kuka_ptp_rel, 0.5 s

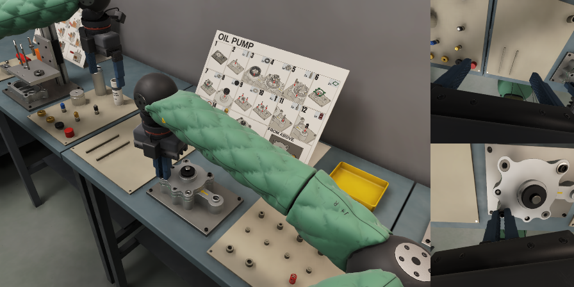R joints 87 23 -80 113 -89 99 74, 628 76 852, 0 0 -100, 27 -96 0, 9. L joints 98 62 -79 110 100 -106 50, 698 361 983, -1 0 -100, 0 -100 0, 110. Torso joints 455. Base. Camera 251 -380 1388, 62 50 -61, 64 -77 3

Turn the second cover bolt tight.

R: PTP_REL {A1 -0.01, A2 -0.08, A3 0.13, A4 -0.11, A5 0.26, A6 0.05, A7 15.05}
R: GRIP(6.8)
